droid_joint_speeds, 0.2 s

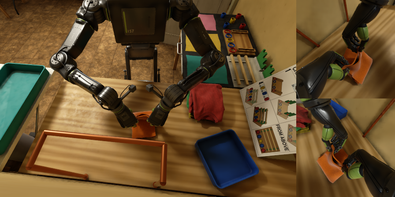R joints 69 29 -76 85 76 -66 30, 511 -47 103, -37 13 -92, 83 49 -27, 0, tips 18 45 122, 20 60 126, 3 57 125, -12 52 121, -28 54 109. L joints 65 28 -70 85 73 -70 29, 509 47 101, -38 -12 -92, -83 49 28, 0, tips 19 -46 122, 24 -61 127, 4 -53 124, -13 -51 122, -27 -53 109. Torso joints 443. Base. Camera 825 11 812, -52 3 -86, 5 100 0

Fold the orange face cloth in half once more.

[0.01, -0.08, 0.01, -0.18, 0.08, -0.04, -0.11, 1.00, 0.000, 0.000, 0.000, 0.000, 0.000, 0.000, 0.000, 0.000, 0.000, 0.000, 0.000, 0.000, 0.000, 0.000, 0.000, 0.02, -0.07, 0.00, -0.15, 0.05, -0.02, -0.09, 1.00, 0.000, 0.000, 0.000, 0.001, 0.006, -0.001, 0.000, 0.000, 0.000, 0.000, 0.000, 0.000, 0.000, 0.000, 0.000, 0.000, 0.000, 0.000, 0.00]
